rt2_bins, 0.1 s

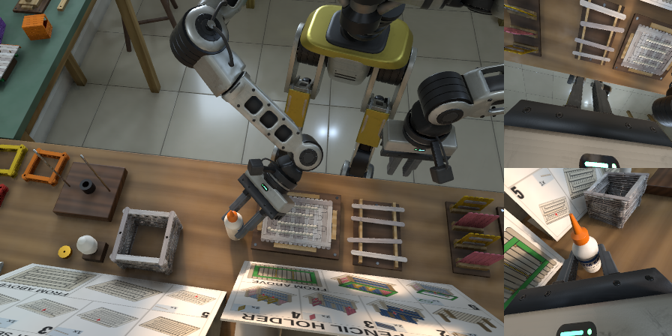R 559 -121 52, 72 -47 -51, -55 -84 -1, 37. L 382 156 152, 0 0 -100, 21 -98 0, 18. Base. Camera 809 28 807, -45 -19 -87, -34 94 -3

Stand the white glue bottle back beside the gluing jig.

0 128 128 127 128 128 128 181 128 128 128 128 128 128 212 128 128 128
